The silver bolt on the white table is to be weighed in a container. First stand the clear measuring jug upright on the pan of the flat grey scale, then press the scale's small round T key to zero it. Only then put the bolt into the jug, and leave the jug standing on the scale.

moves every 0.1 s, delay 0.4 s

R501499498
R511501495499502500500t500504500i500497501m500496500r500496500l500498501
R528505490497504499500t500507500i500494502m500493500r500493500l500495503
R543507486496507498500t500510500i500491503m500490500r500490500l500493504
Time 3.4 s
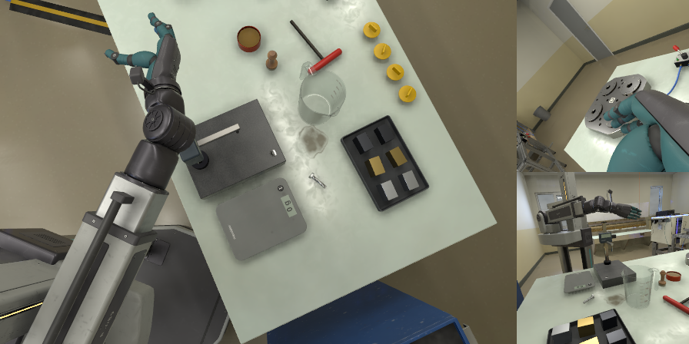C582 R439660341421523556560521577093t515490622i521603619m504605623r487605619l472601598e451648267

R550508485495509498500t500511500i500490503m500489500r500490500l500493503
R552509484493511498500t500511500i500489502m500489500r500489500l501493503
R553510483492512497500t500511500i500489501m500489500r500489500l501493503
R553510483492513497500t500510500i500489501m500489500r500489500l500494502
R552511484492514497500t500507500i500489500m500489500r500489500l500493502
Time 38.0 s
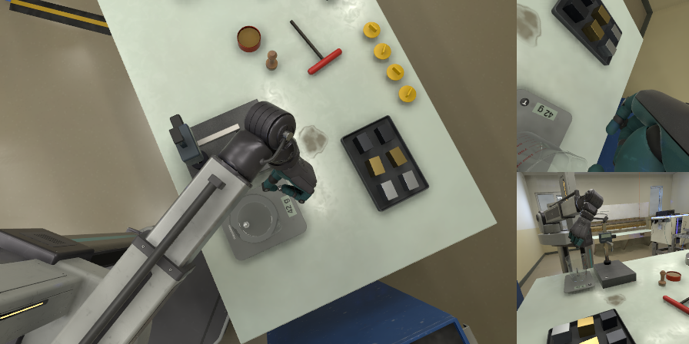C582 R514698268467579448593535495020t517521605i517575605m506536586r492531578l482532570e489648272

done
